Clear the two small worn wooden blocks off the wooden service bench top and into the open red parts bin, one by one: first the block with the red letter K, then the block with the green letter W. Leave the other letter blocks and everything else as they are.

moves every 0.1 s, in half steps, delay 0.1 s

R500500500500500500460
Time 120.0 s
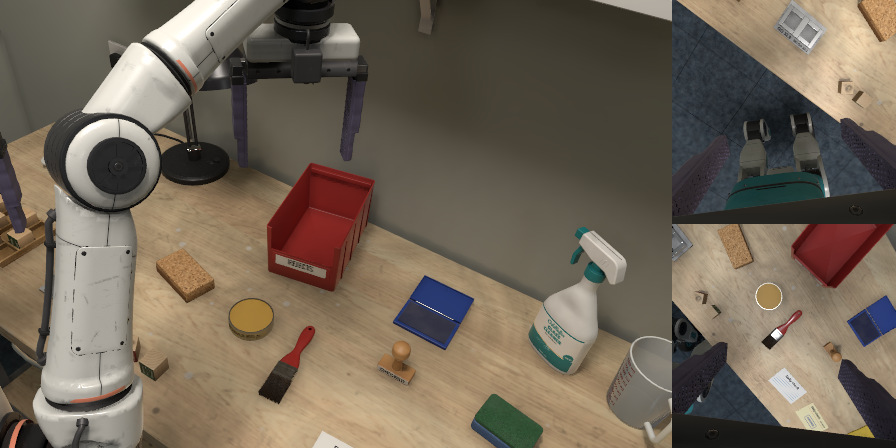C541 R497609409500600500598500521128e453577359 L390633390500600500598500521128e331599358

R493508498501496501460
R480522497503490503460
R462540495504478504500
R442562494505466509500
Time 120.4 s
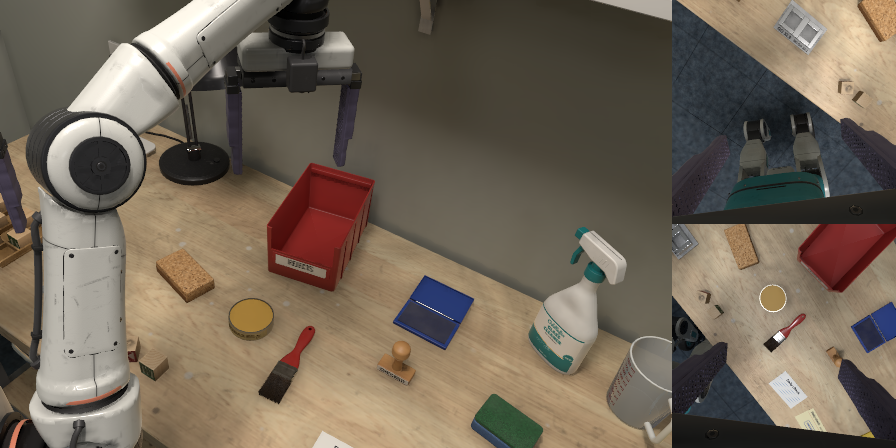C541 R493612408499600502596501527128e450576357 L390633390500600500598500521128e331599358

R432576492508458512500
R429582492510456513500e439494467
R430582489510454513500e446500474
R430582489508454512460e450506484
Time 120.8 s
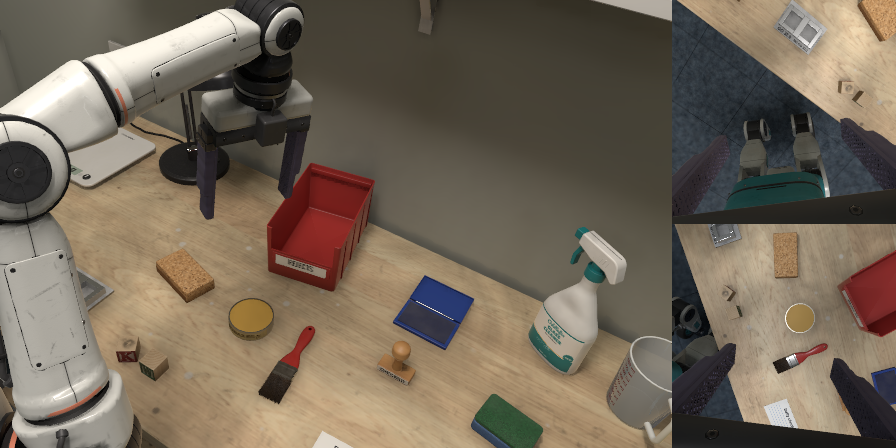C541 R479629406489599506582506557099e437574349 L390633390500600500598500521128e331599358

R431584488508456512500e458508490
R432586490508456512500e460512499
R435586490510454513500e473508501
R435586490510454513500e492502497
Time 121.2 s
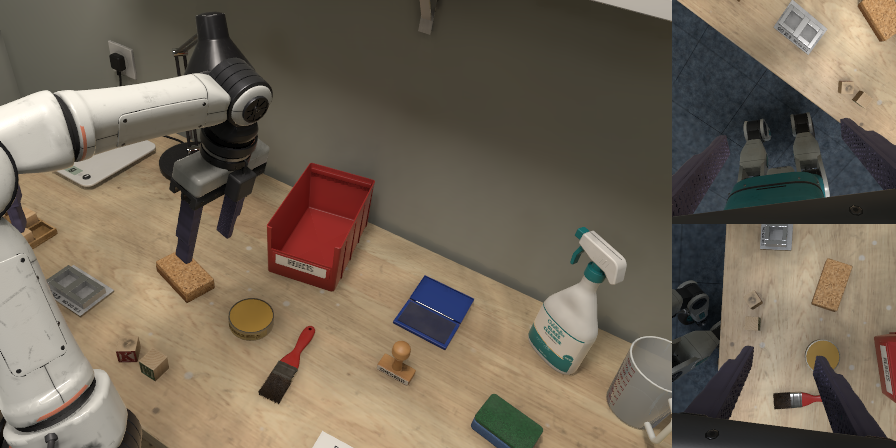C541 R463649404477597506556508582069e426576347 L390633390500600500598500521128e331599358

R437586488510454513500e503498497
R440588488508454512500e511500506
R440590488508454512500e511504520
R441590490510456513500e499514537
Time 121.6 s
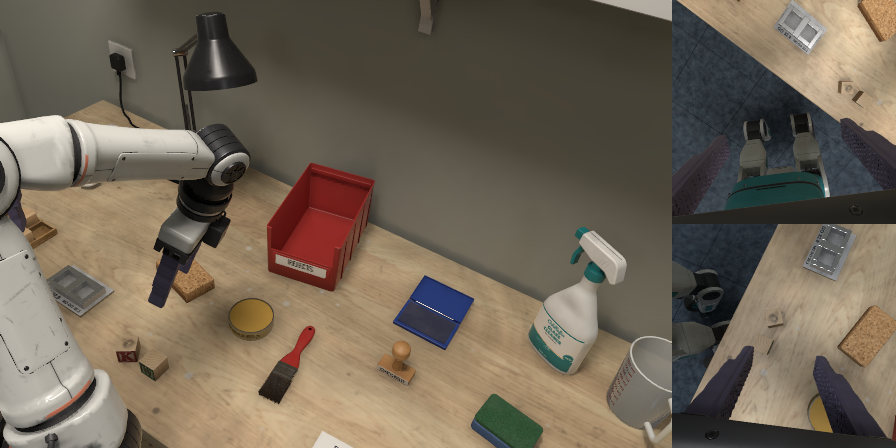C541 R449669401466594503523506597069e426576347 L390633390500600500598500521128e331599358

R447590490508460512500e502518542
R452588490507468510500
R463570493505478506500
R476546495
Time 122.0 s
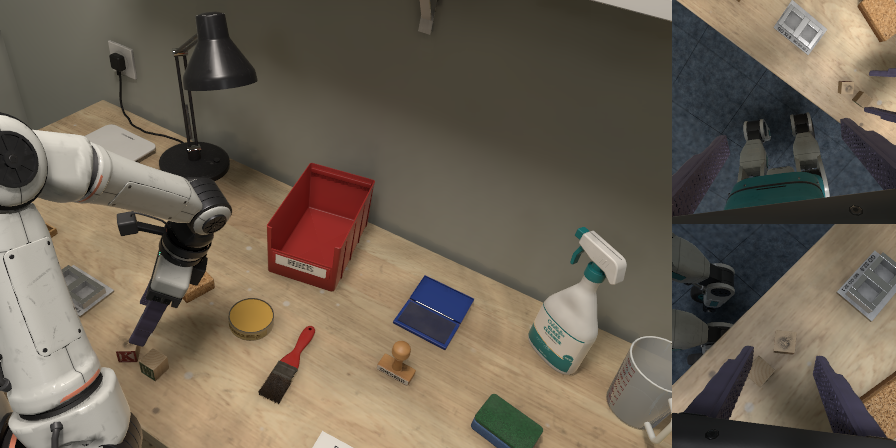C541 R437689399458591497495501600069e427580356 L390633390500600500598500521128e331599358

R489524497501498501500
R497510497
R500502500500500500500
hold
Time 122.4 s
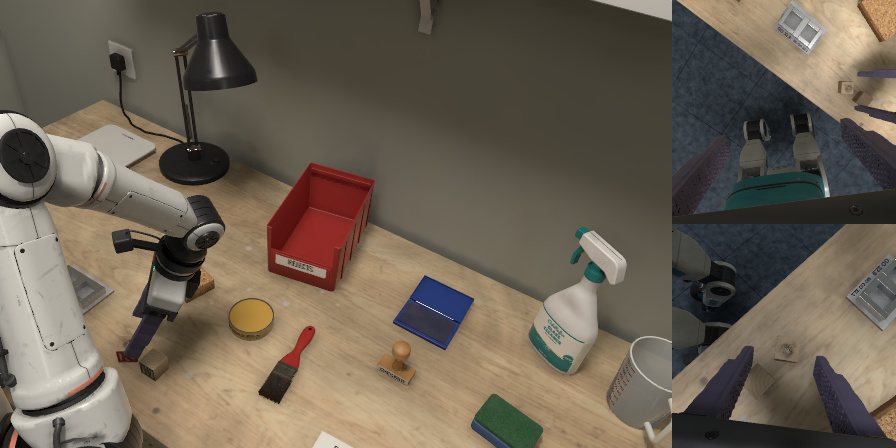C541 R435693398457590496492500600069e428581359 L390633390500600500598500521128e331599358

hold
hold
R494514503500504500500
R486530502501506499493
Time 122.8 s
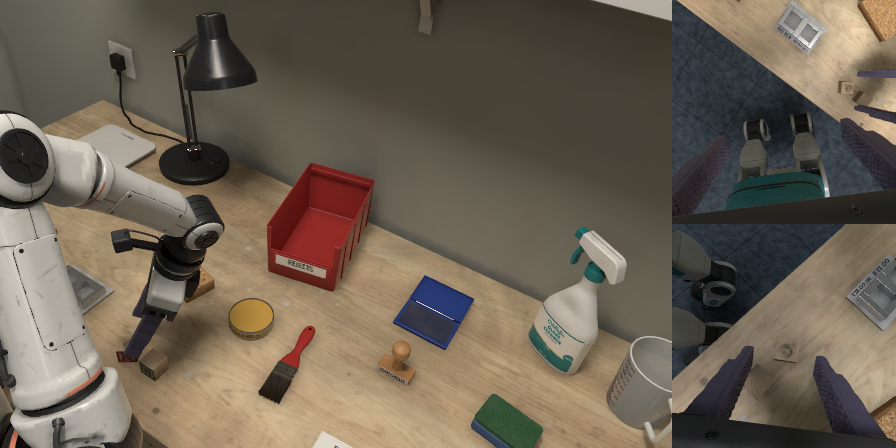C541 R435694399458591497492500600069e428581359 L390633390500600500598500521128e331599358

R482540501501504499500e474522522
R480542499500504500481e462532527
R483534499e468528522
R489522500e478520512
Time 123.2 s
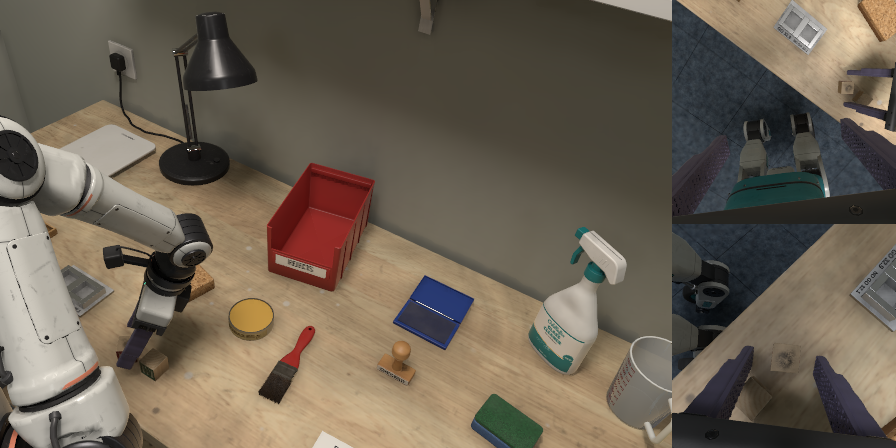C541 R431702399458591498496500600069e423586364 L390633390500600500598500521128e331599358

R494510500e490510507
Re497504503
hold
R500500500500500500460
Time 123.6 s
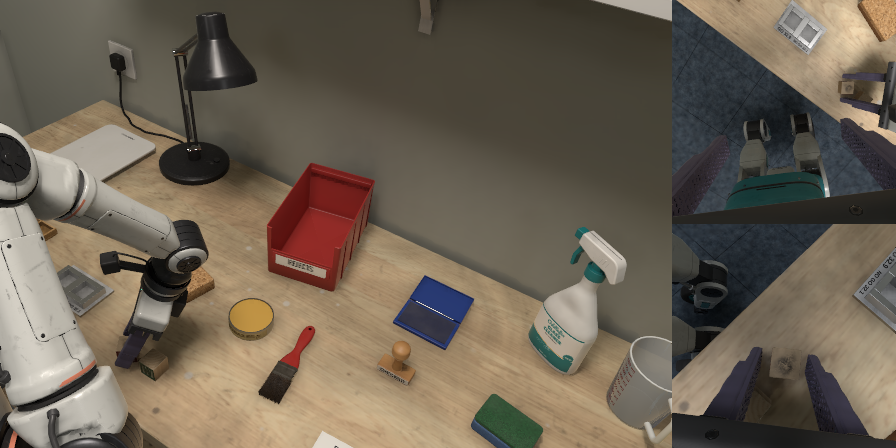C541 R430704399458591498496500600050e420589365 L390633390500600500598500521128e331599358

R500500500500500500460
R500500500500500500469
hold
R500498500
R500488500
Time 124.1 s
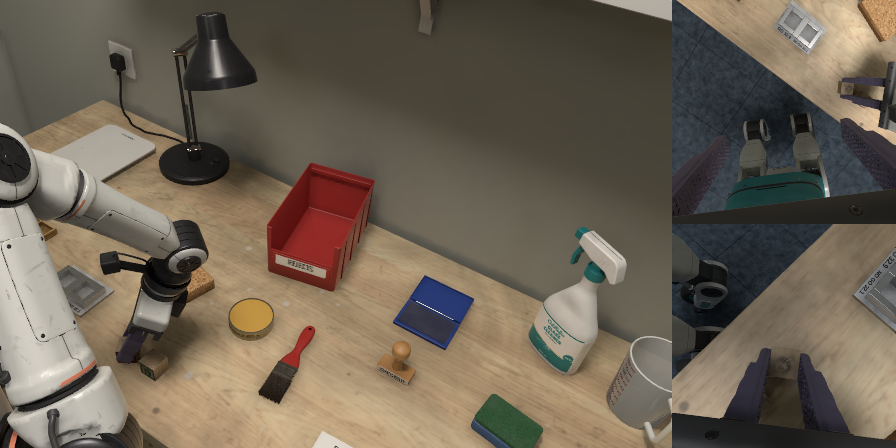C541 R430704399458591498496500600031e420589365 L390633390500600500598500521128e331599358

R500474500e506484480
R501452501e509472466
R505432506e503472459
R514424515
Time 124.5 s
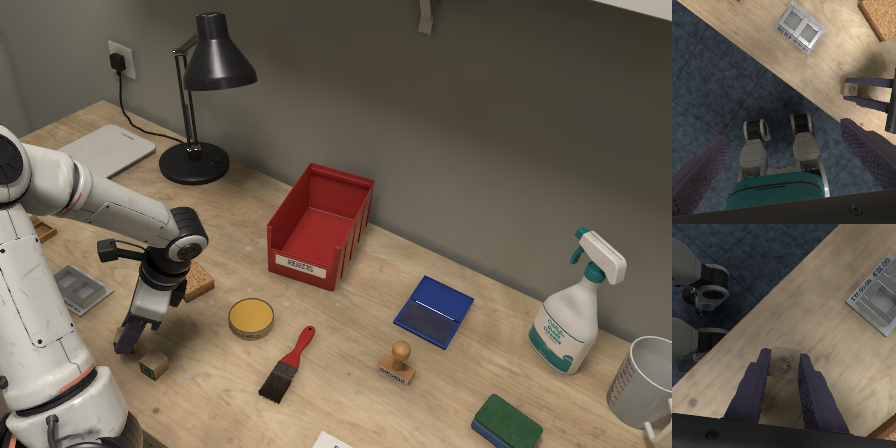C541 R430696399458591499496499600031e420585361 L390633390500600500598500521128e331599358

R522426520
R522446520e502496493
R515470516e500502503
R507488507
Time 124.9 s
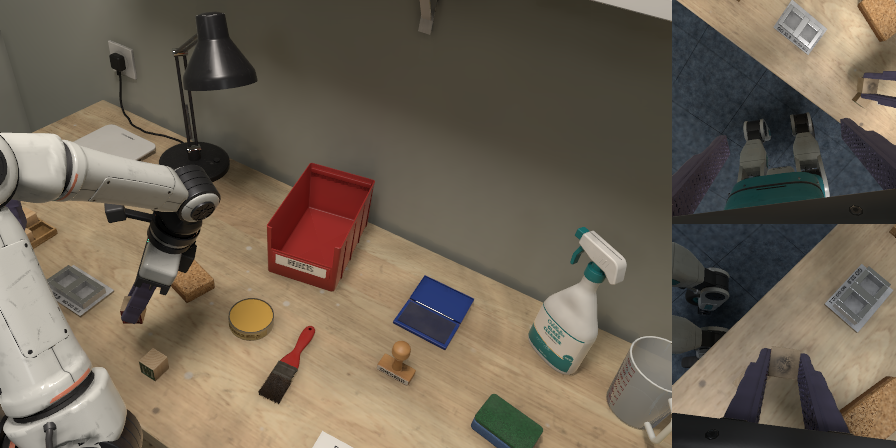C541 R434682403458591499496500600031e420582355 L390633390500600500598500521128e331599358

hold
R500500500
hold
R501500501
R511494512500508500500
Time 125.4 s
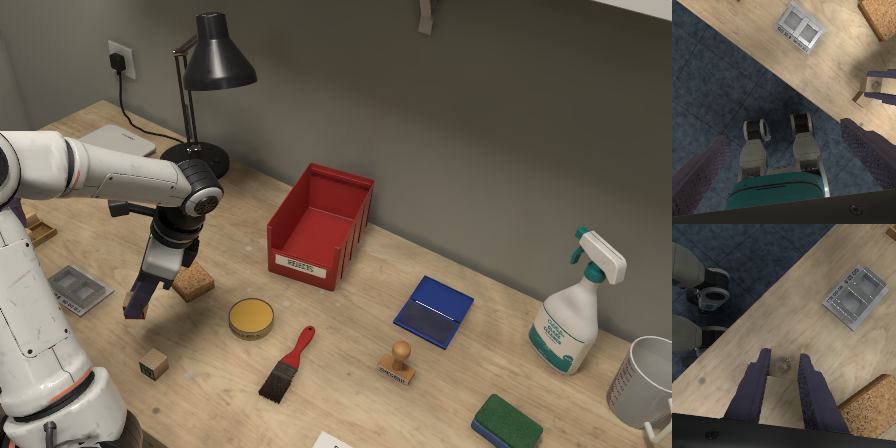C541 R435681404458591498496500600031e421582356 L390633390500600500598500521128e331599358

R523488525500516500500
R538482538500530500500
R551478548500542500500
R555478553500548500500
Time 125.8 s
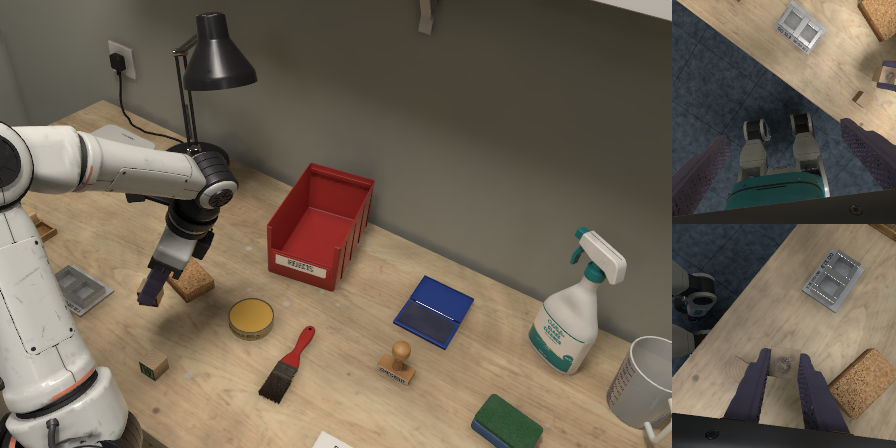C541 R441678410458591506513500599031e423582358 L390633390500600500598500521128e331599358

R556480554500550500500
R556482554501550499500
R556484554501550499500e514504515
R558484555501550499500
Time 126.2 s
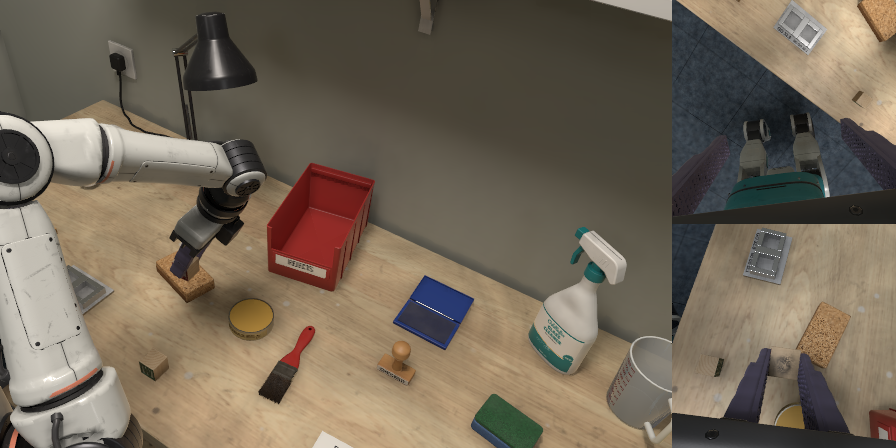C541 R454674422463591521550500587031e426584362 L390633390500600500598500521128e331599358

R559486554501548499500
R559488554500550500500
R561490553501550501500
R561492553503550500500
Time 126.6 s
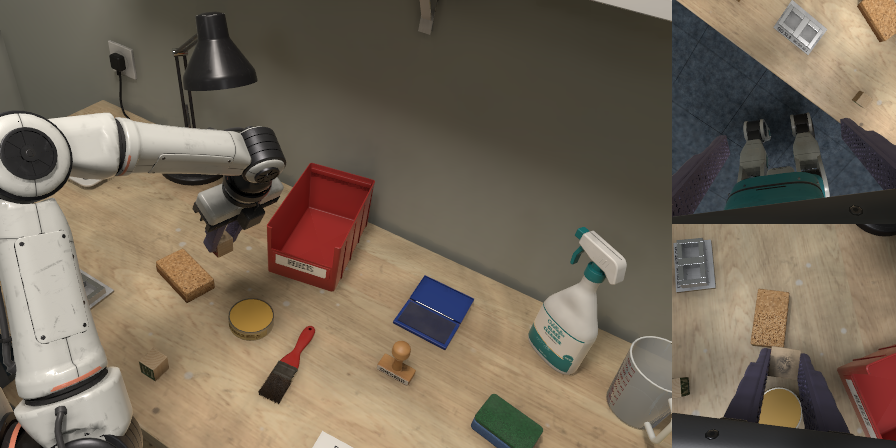C541 R467671434474591533579501562031e428586367 L390633390500600500598500521128e331599358

R561494553501550499500
R561494553501550499500e509522527
R562496551500550500500e510524529
R562496551500550500500e509530533
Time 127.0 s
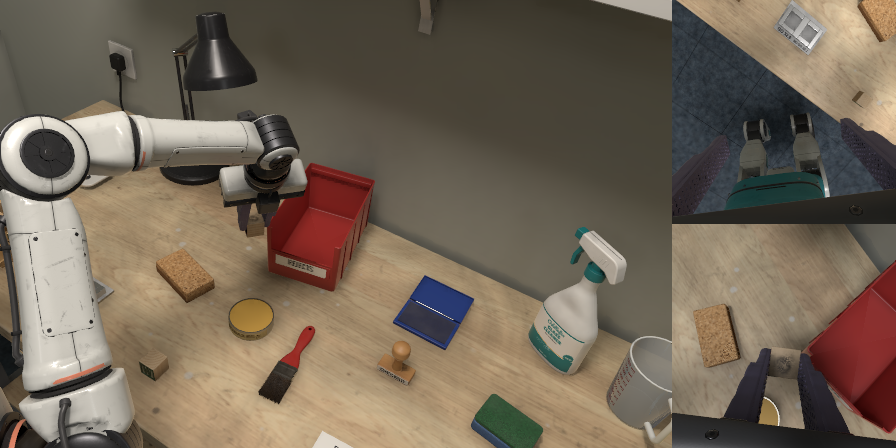C541 R481669446488591541596500527031e430591373 L390633390500600500598500521128e331599358

R562496551501550499500e509532533
R561496550501550499500
R561496547501550499500
R562502549501546499500
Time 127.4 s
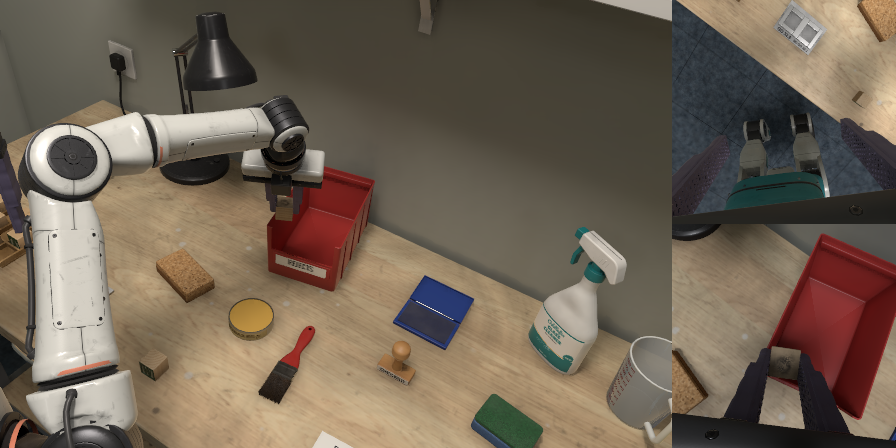C541 R495669457505591541599500489031e433598381 L390633390500600500598500521128e331599358

R558510550503540500500
R554522548503528500500
R547532547501516499500
R537546542
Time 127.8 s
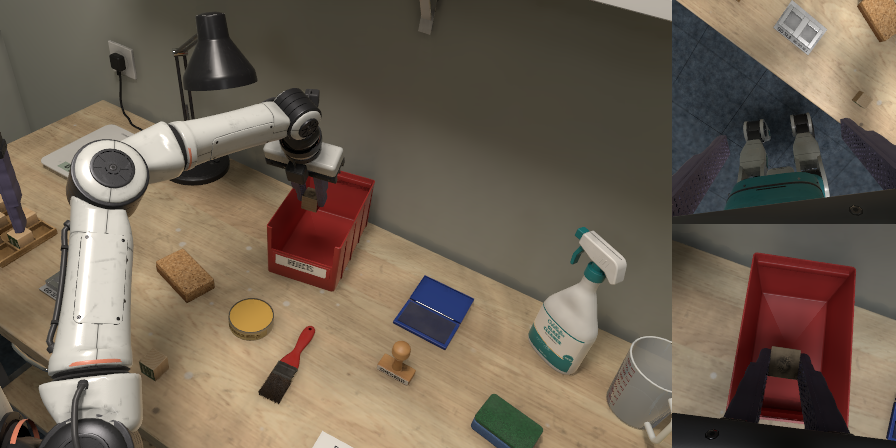C541 R507672468516591539593500463031e440608390 L390633390500600500598500521128e331599358

R529556539501502501500
R519562535
R513566529
R511568526
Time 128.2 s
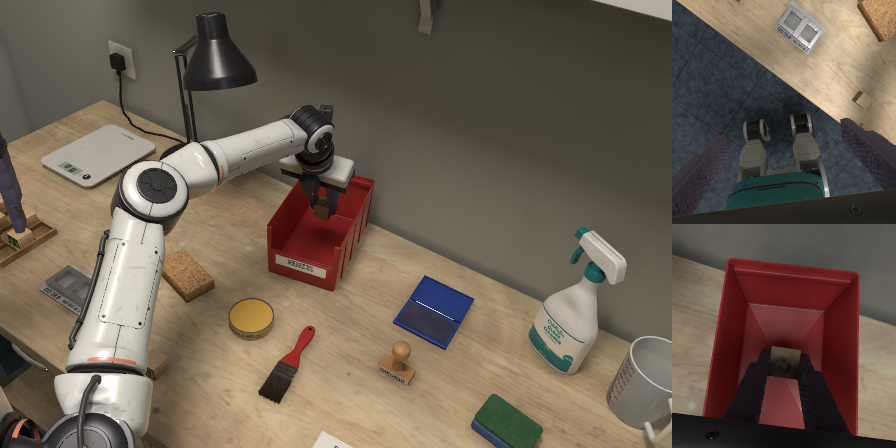C541 R513685477516591538592500461031e450619395 L390633390500600500598500521128e331599358

R509566524
R509558521
R507548516
R505534511
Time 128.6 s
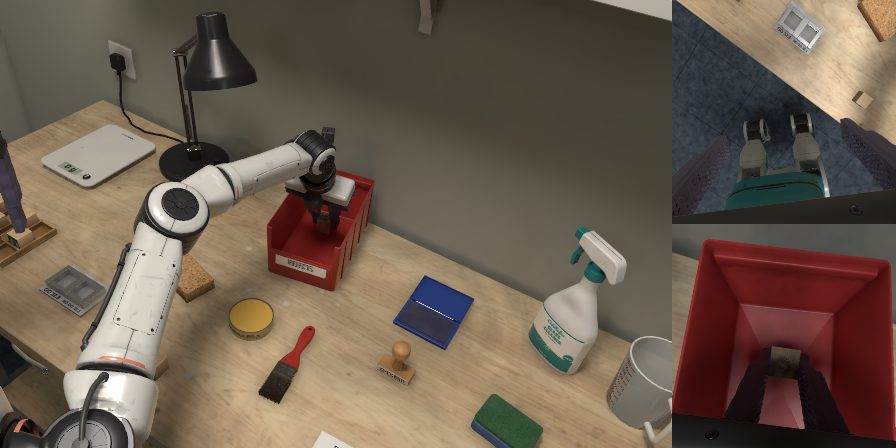C541 R515699481516591539592500462031e456629398 L390633390500600500598500521128e331599358

R503522509501500499517
R501510504
hold
hold
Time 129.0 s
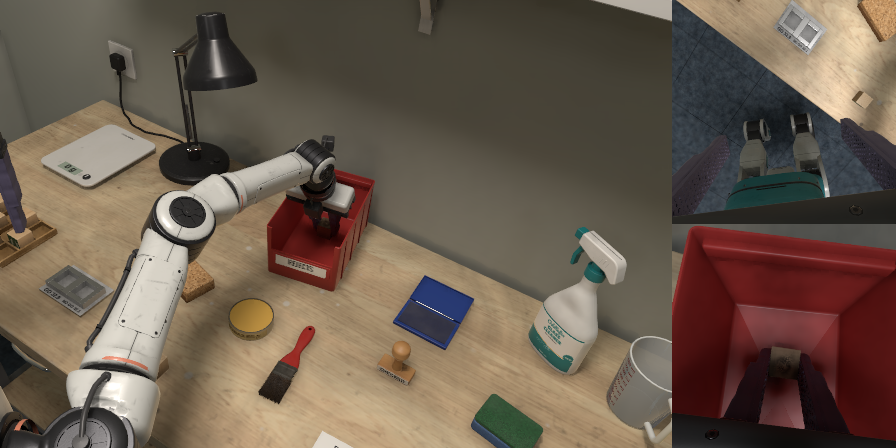C541 R515703483517591539592500462036e458633398 L390633390500600500598500521128e331599358

R500500500
hold
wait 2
R497484494
R495466489
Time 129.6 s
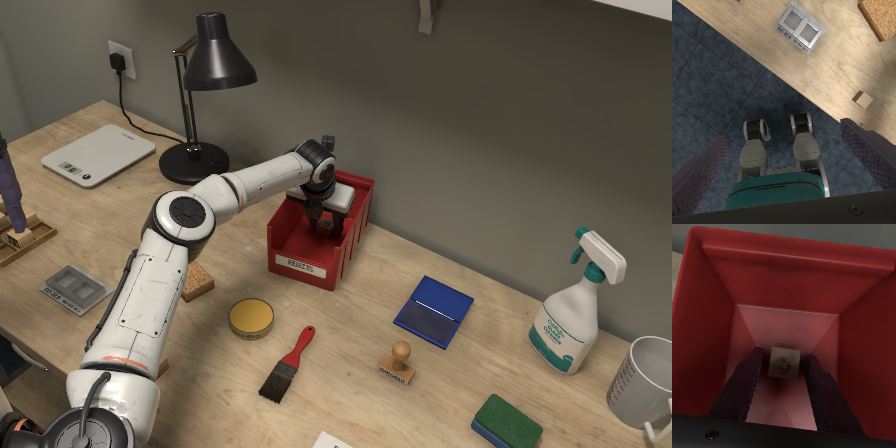C541 R515703483517591539592500462048e458633398 L390633390500600500598500521128e331599358

R491438479e478448491
R487416468
R481406460
R477410453497498500522
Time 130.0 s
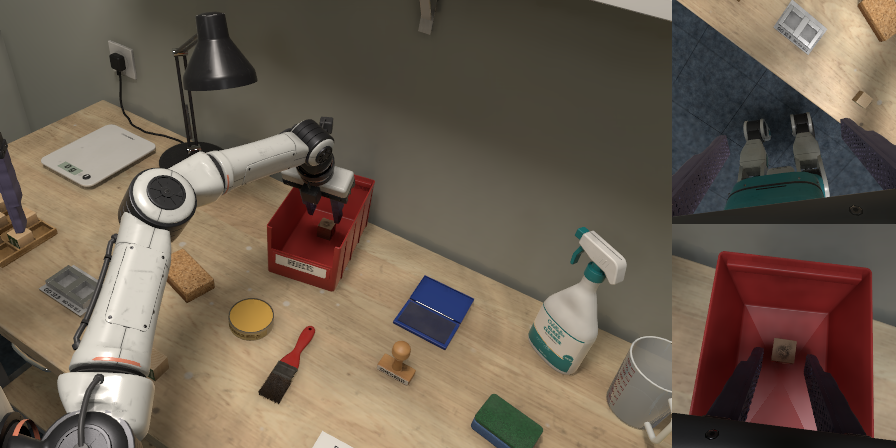C541 R513687477516590540592500462048e452623396 L390633390500600500598500521128e331599358

R466426441499494501500
R457446428499488501500
R446470419497476500500
R442492415497464500500e451438450
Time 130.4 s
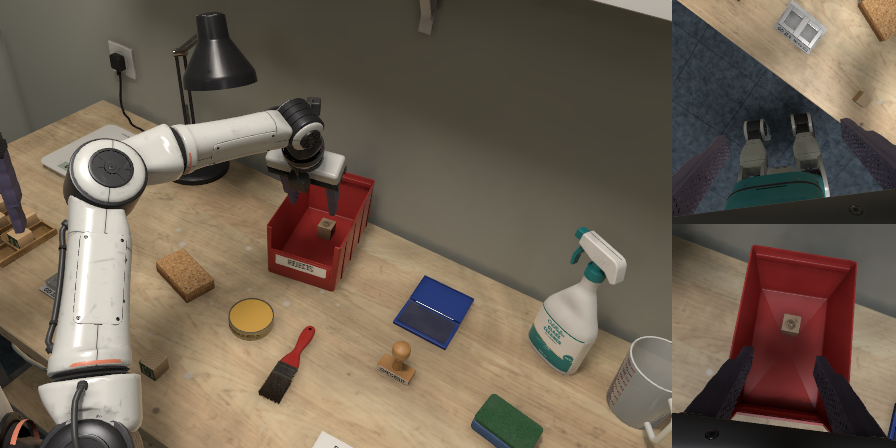C541 R505672463513590541595500469070e440608389 L390633390500600500598500521128e331599358

R439506412497456500500
R436510412497452500500
R436512412499450501500
R436512412499450501500
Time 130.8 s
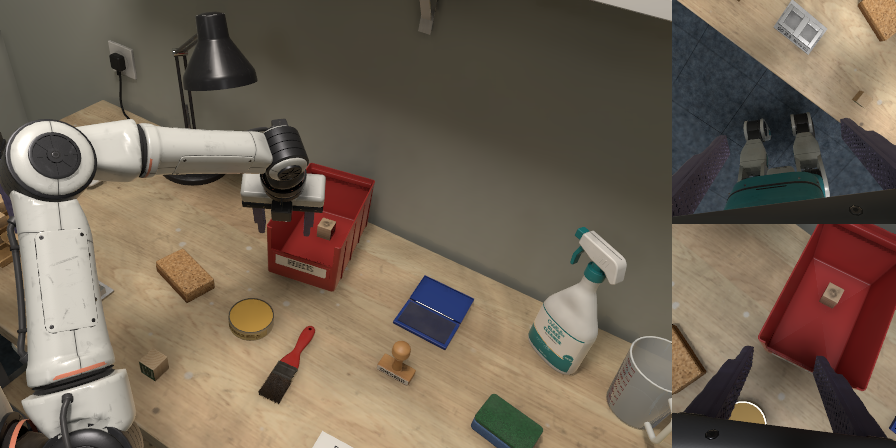C541 R491673444500590543600499502070e430595378 L390633390500600500598500521128e331599358

R435512410497452500500e487458449
R436512409497452500500e492462447
R436512409497450500500e493468452
R436516409497450500500
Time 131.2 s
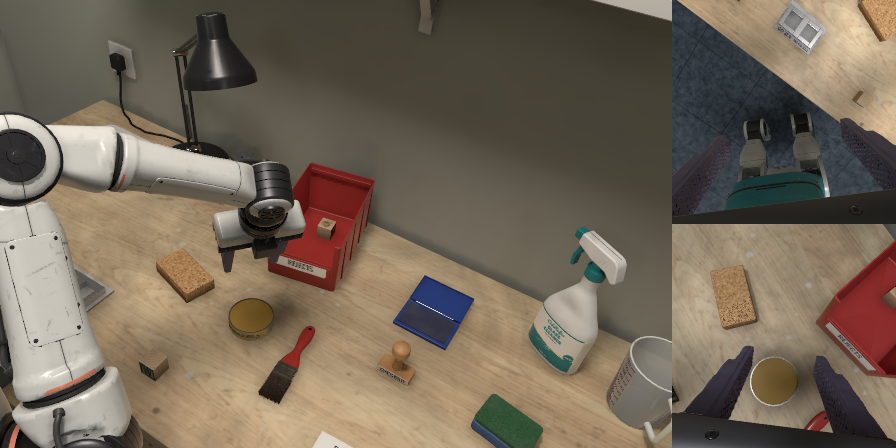C541 R478676423485590540593499538070e427585366 L390633390500600500598500521128e331599358

R433520412499450501500
R433524415499452501500
R433532417497452500500e493486466
R432538422497454500500e494490473
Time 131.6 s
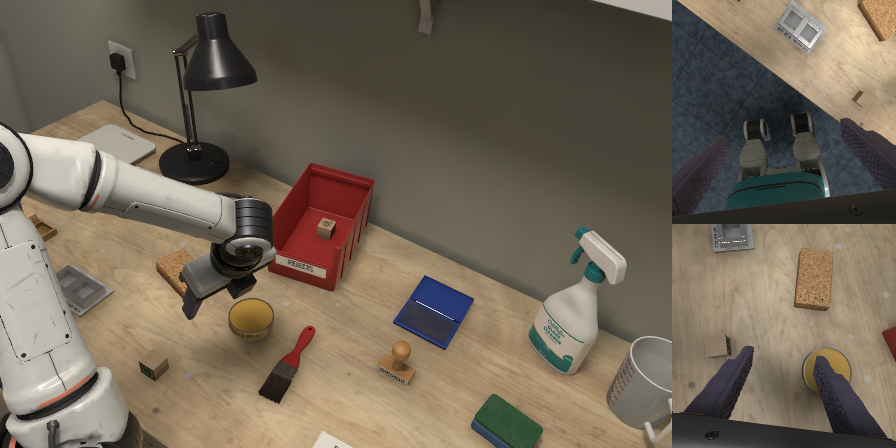C541 R463680404471590532572499569070e425580356 L390633390500600500598500521128e331599358

R433546434497464500500e488498484
R441550449499474501500
R457542466499486501500
R474528481
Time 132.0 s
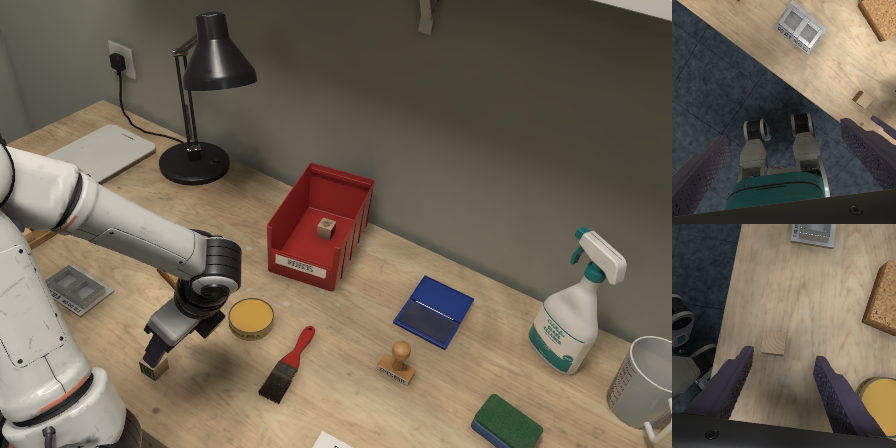C541 R449691390465591523553499585070e422579352 L390633390500600500598500521128e331599358

R487514493
hold
hold
hold
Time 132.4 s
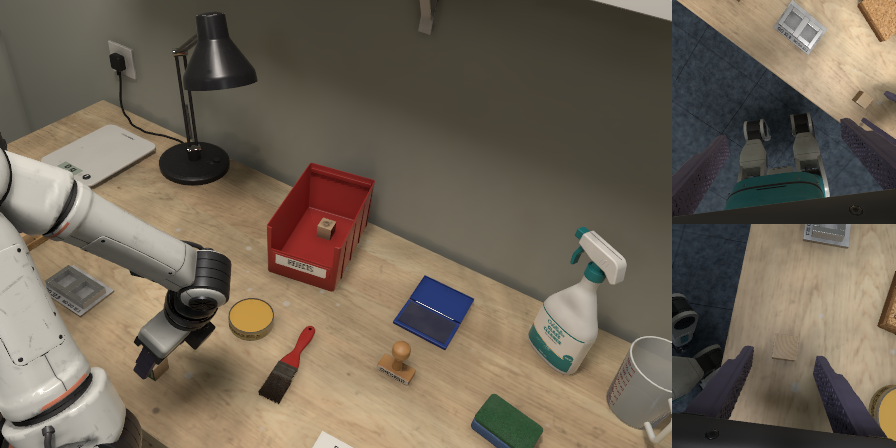C541 R447693389464591522553500585070e421580352 L390633390500600500598500521128e331599358

R493514504
R486532508500502500493
R484540509
R486540511500502500481
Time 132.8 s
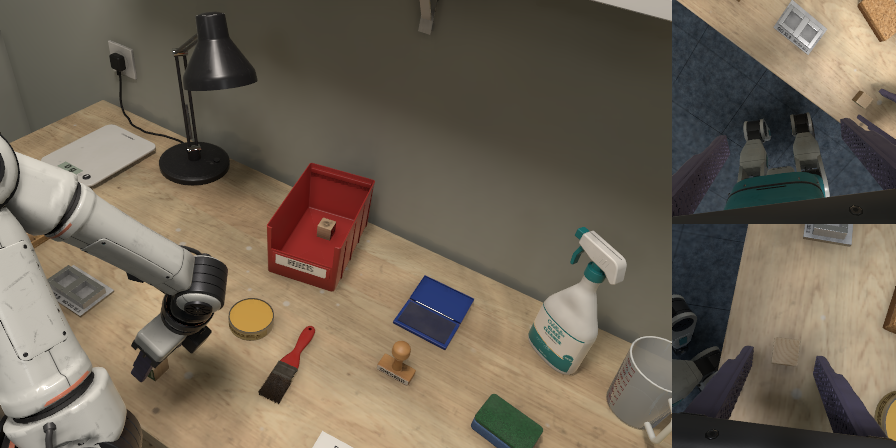C541 R445698390465591522553500585070e421581355 L390633390500600500598500521128e331599358

R487532510
R491522505e511506517
R494512503e511500506
Re504502502
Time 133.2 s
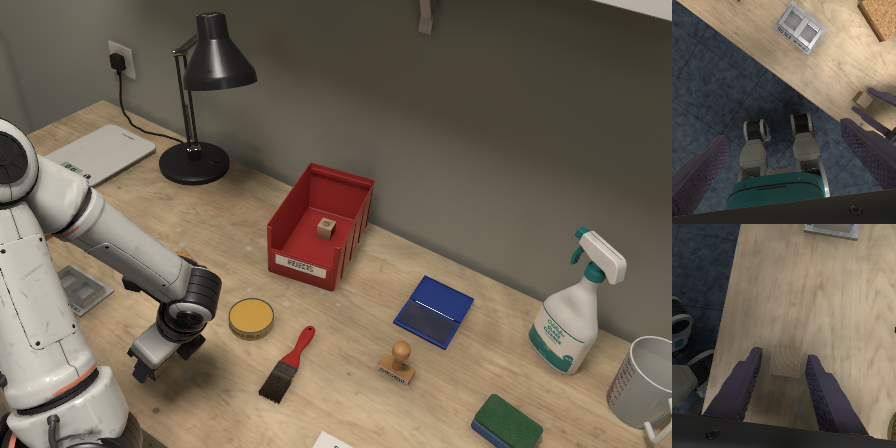C541 R442704392465591523554500584051e423584361 L390633390500600500598500521128e331599358

hold
R500498500500500500460
R500500500500500500460
R500500500500500500460
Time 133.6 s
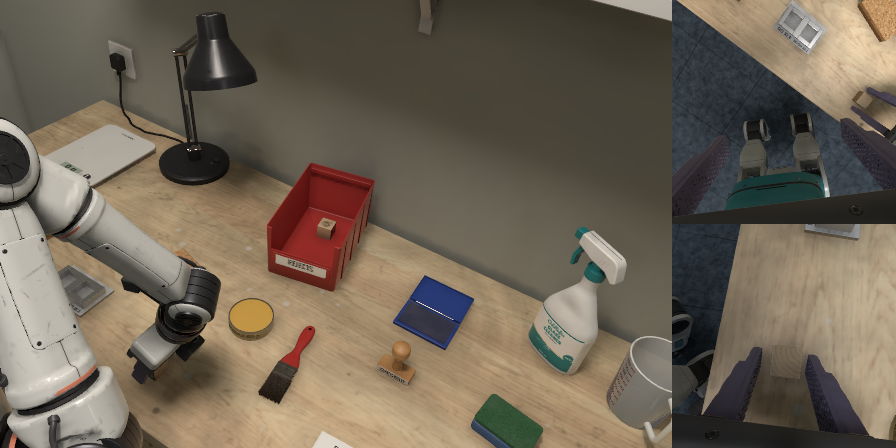C541 R442704392464591523554500584051e423584361 L390633390500600500598500521128e331599358

R500500500500500500460
R500500500500500500468
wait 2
Re519490496
Re537480490
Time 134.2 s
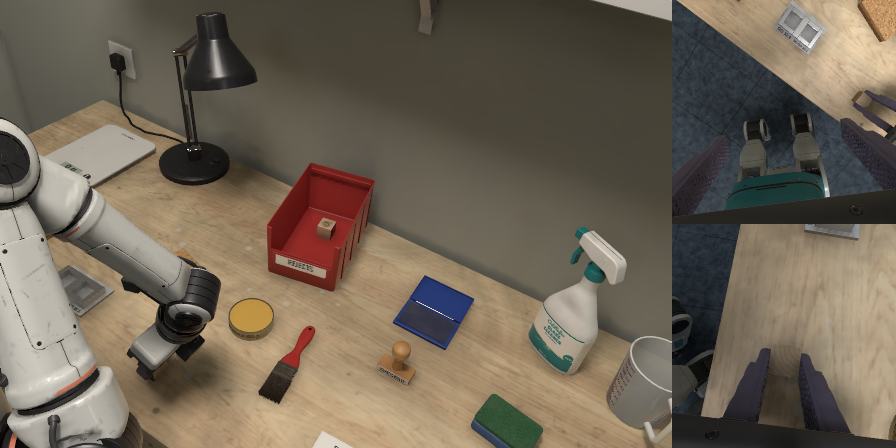C541 R442704392465591523554500584031e423584361 L390633390500600500598500521128e331599358

Re540480487
R500490500
R500478500
R501456501
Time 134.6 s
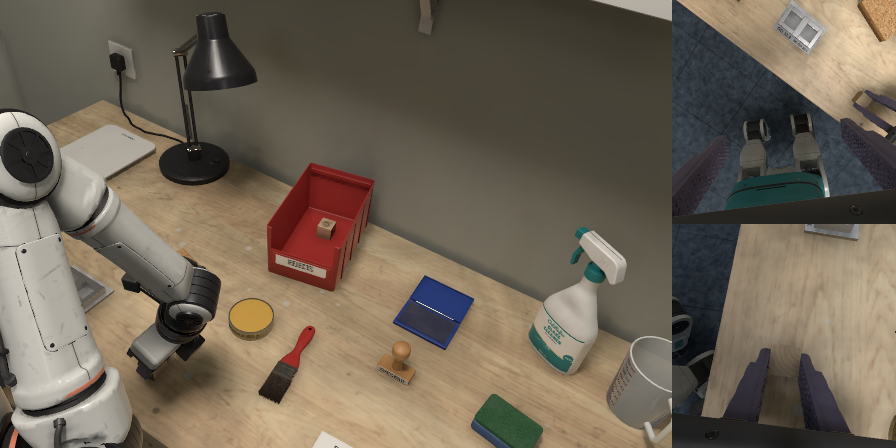C541 R442704392464591523554500584031e429580358 L390633390500600500598500521128e331599359

R504434507
R511424514e490482440
R518424522e514478448
R519442523e515486469
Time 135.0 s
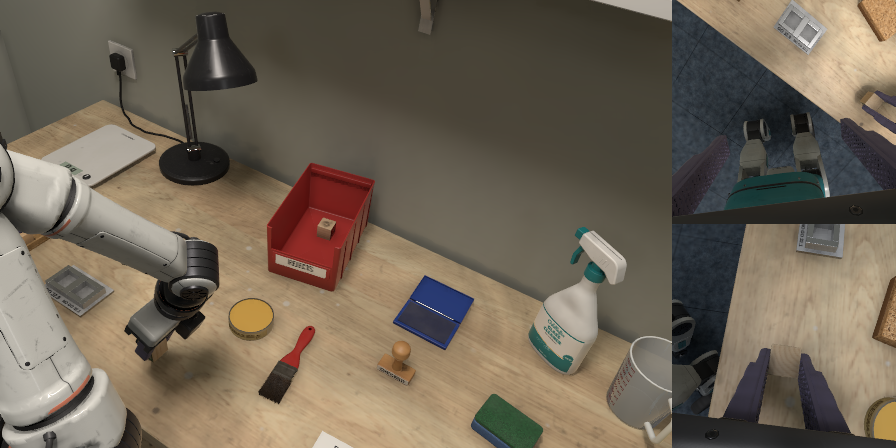C541 R443691393465591523554500584031e424576346 L390633390500600500598500521128e331599358

R514466517
R505484511
R501494504
hold
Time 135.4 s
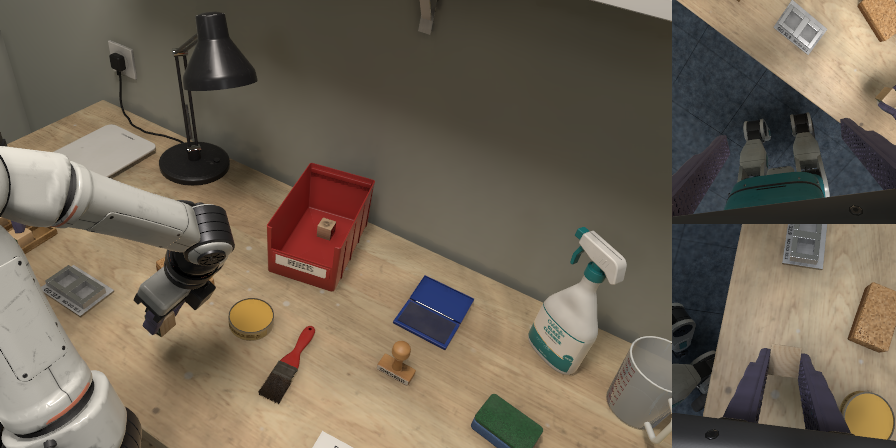C541 R446681397465591522554500584031e426575342 L390633390500600500598500521128e331599358

hold
R511496512500506500500
R526488525499516501500
R545480545497530500500
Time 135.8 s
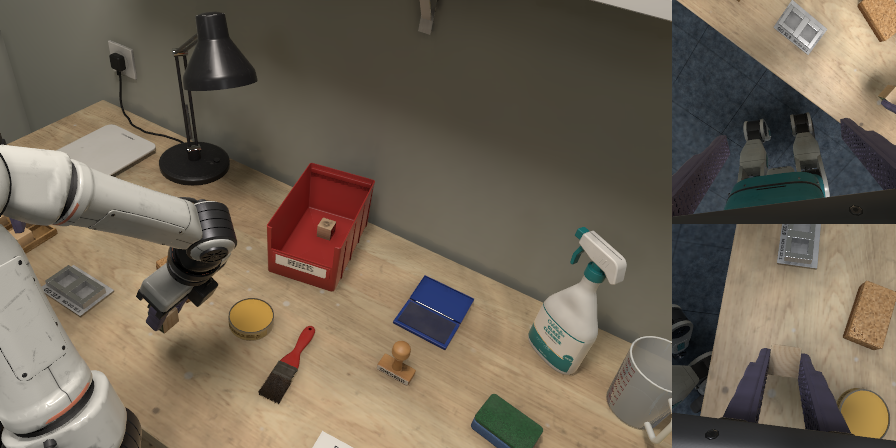C541 R448680399465591524557500582031e426575343 L390633390500600500598500521128e331599358

R563474561499540499500
R571472570497546497500
R576472574497550497500e507516543
R577476576499550499500e513516546
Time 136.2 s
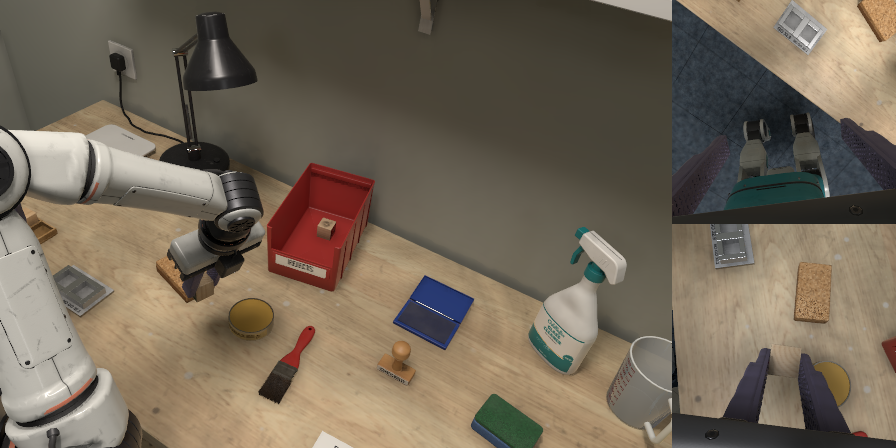C541 R462675413475592530580502560031e427577350 L390633390500600500598500521128e331599358

R578480574499550499500e513522551
R580484573497550497500e513528554
R580486573497550497500e514532556
R580488573499548496500e518536557
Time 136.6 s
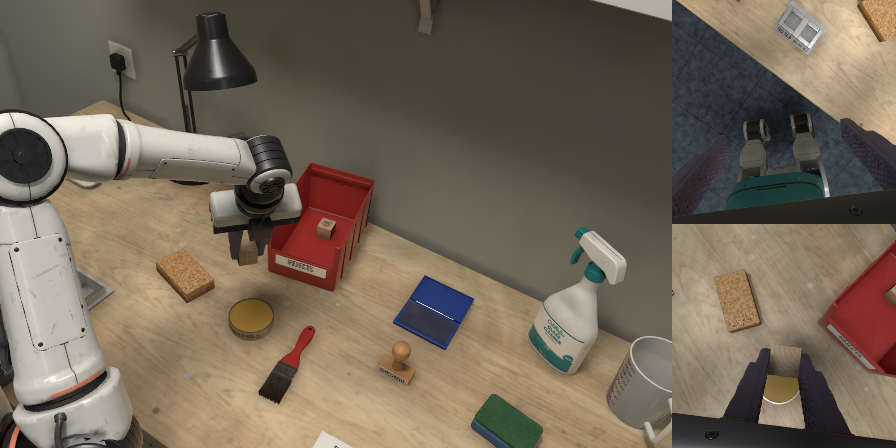C541 R480670429489593535597502526031e430582362 L390633390500600500598500521128e331599358

R580492573500548497500
R577500573499542499500
R573512574499534499500
R563534573501520499500
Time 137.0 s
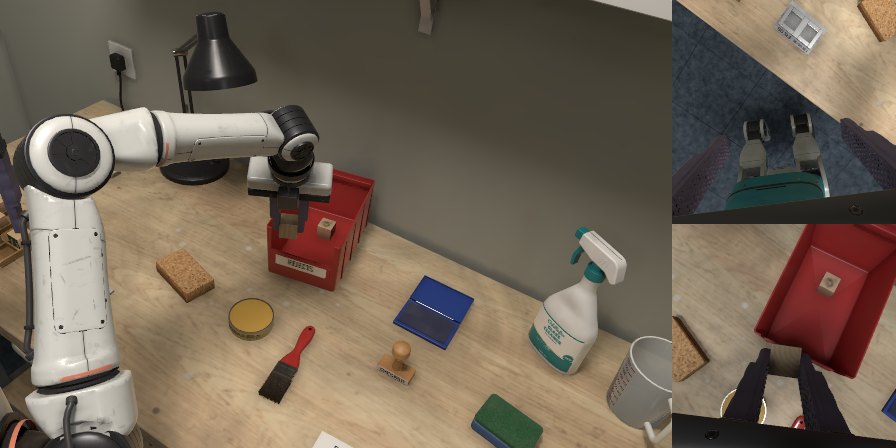C541 R497670446502594534600501492031e436592376 L390633390500600500598500521128e331599358

R549556567501508499500
R531576556e544550538
R518588546
R509586536
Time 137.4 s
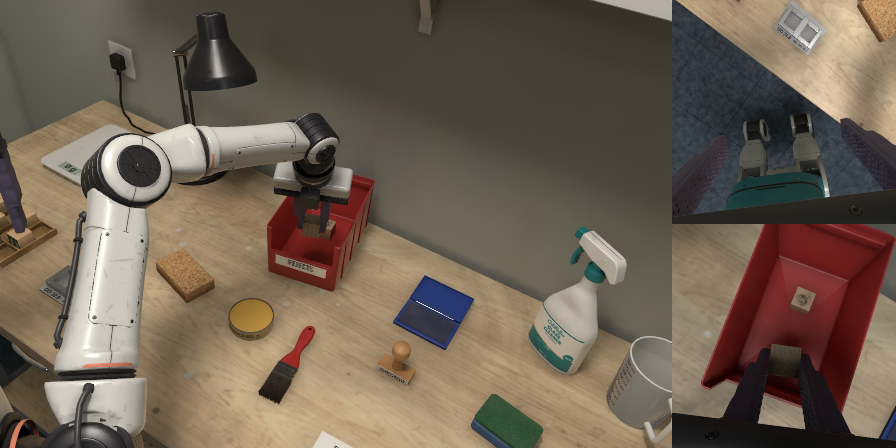C541 R507683459505594533599500486031e447604387 L390633390500600500598500521128e331599358

R505580528503500500500
R502564523
R499548517
R500532511
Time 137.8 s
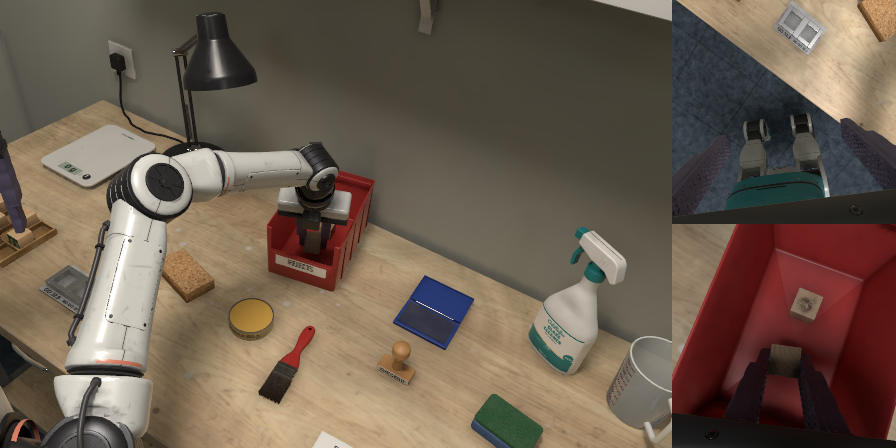C541 R508699466505594534599500486031e452614393 L390633390500600500598500521128e331599358

R501522507500500500516
R501510504
hold
hold
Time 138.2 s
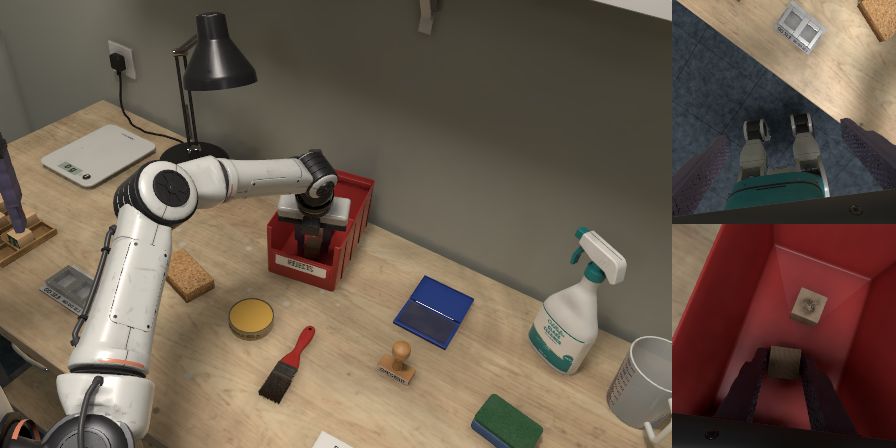C541 R508703467505594534599500486047e453618394 L390633390500600500598500521128e331599358

hold
hold
R499488496
R499472490
R498448480
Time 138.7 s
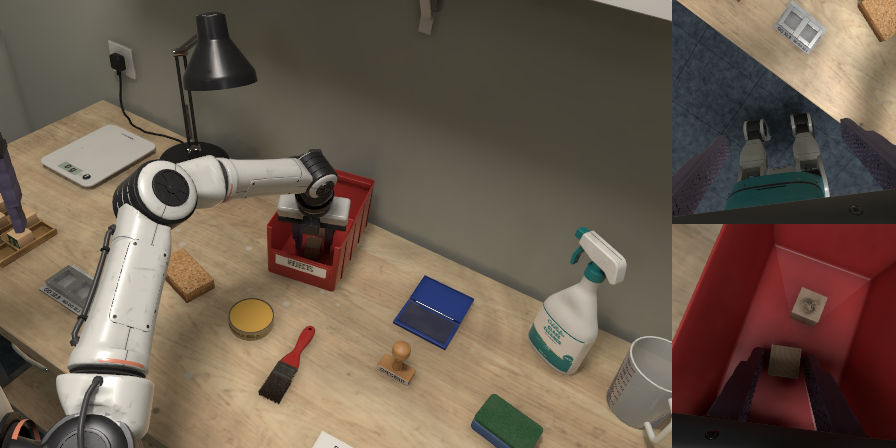C541 R508702467505594534599500486047e452617394 L390633390500600500598500521128e331599358

R497426473e485448476
R495414469e484444471
R494412467500500500540e481448471
R494414464500500500540e480452470
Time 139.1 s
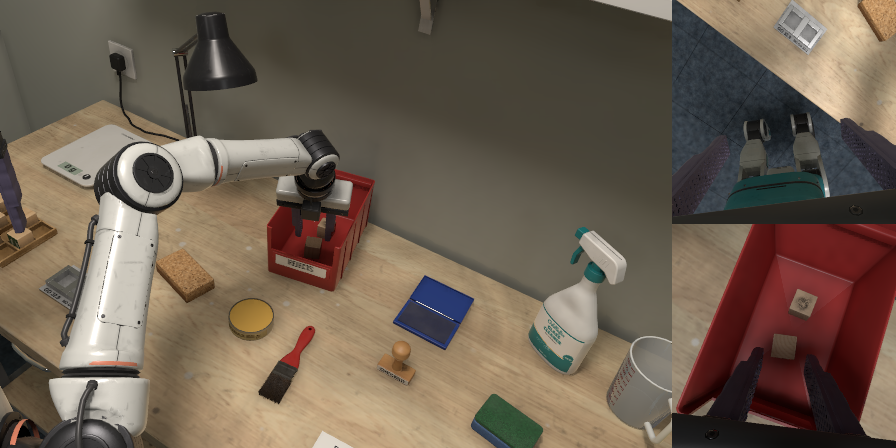C541 R507687461505594535599500486047e449607389 L390633390500600500598500521128e331599358

R491416459499500501540e480454467
R486422450497500500540e473454462
R481432441499500499540
R475446436500500500540
